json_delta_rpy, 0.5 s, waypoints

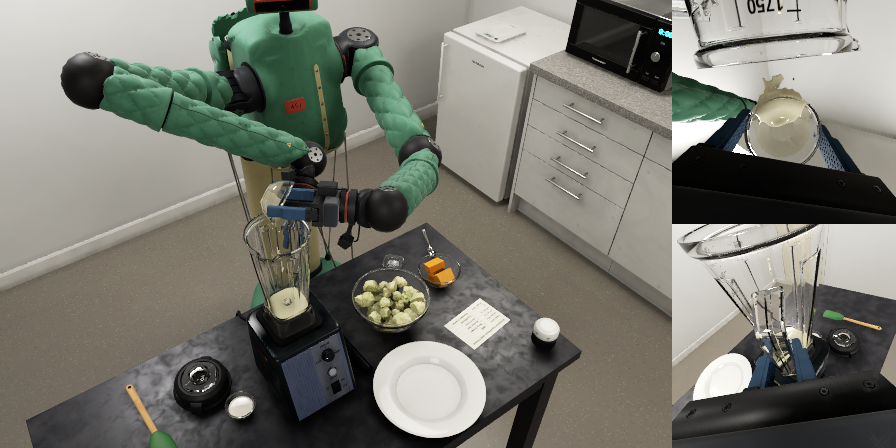R 705 -368 357, 62 -60 -50, -69 -72 0, 23. L 773 -421 548, -64 -77 4, 74 -59 33, 90. Camera 1597 -787 1267, -65 39 -66, 54 84 -4

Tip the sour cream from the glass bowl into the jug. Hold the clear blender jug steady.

{"right": {"position": {"x": 0.1, "y": -0.3, "z": 0.1}, "rotation": {"roll": 0.1, "pitch": -0.2, "yaw": 0.5}, "grip": 0.09}, "left": {"position": {"x": 10.1, "y": 9.7, "z": 0.2}, "rotation": {"roll": -9.0, "pitch": 10.0, "yaw": 1.3}, "grip": 0.68}}
